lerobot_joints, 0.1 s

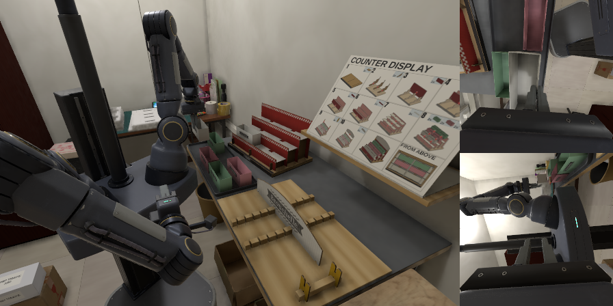R joints 0 59 13 96 29 97 131, 277 1 191, -89 45 0, 0 0 -100, 22. L joints 52 -15 -72 122 -4 47 -149, -115 440 156, 0 0 -100, -45 -90 0, 2. Torso joints 592. Base. Camera 759 -250 585, -60 64 -47, 74 67 -4
{"right_j1.pos": 0.2, "right_j2.pos": 59.0, "right_j3.pos": 13.5, "right_j4.pos": 96.4, "right_j5.pos": 29.4, "right_j6.pos": 97.1, "right_j7.pos": 130.7, "right_grip.pos": 20, "left_j1.pos": 51.6, "left_j2.pos": -15.2, "left_j3.pos": -71.7, "left_j4.pos": 121.6, "left_j5.pos": -4.0, "left_j6.pos": 46.6, "left_j7.pos": -149.0, "left_grip.pos": 2, "t1.pos": 592.1, "forward.pos": 0.0, "left.pos": 0.0, "turn_left.pos": 0.0}

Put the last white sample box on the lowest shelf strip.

{"right_j1.pos": 0.3, "right_j2.pos": 59.1, "right_j3.pos": 13.5, "right_j4.pos": 96.4, "right_j5.pos": 29.4, "right_j6.pos": 97.1, "right_j7.pos": 130.6, "right_grip.pos": 20, "left_j1.pos": 56.6, "left_j2.pos": -18.2, "left_j3.pos": -64.1, "left_j4.pos": 120.6, "left_j5.pos": -7.3, "left_j6.pos": 50.4, "left_j7.pos": -144.4, "left_grip.pos": 0, "t1.pos": 592.3, "forward.pos": 0.1, "left.pos": 0.1, "turn_left.pos": 0.0}
